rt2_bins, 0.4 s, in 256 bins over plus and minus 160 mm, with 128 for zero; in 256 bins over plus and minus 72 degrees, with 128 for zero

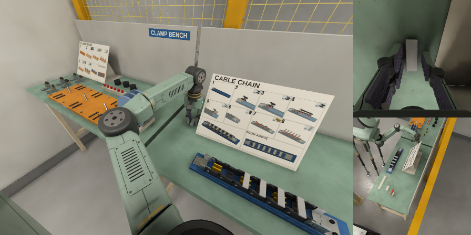R 751 180 30, 0 -4 -100, 4 -100 4, 28. Base. Head 25 40. Camera 233 36 490, 69 32 -64, 42 -91 0

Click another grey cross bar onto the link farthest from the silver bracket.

0 128 128 126 128 128 128 237 128 128 128 128 128
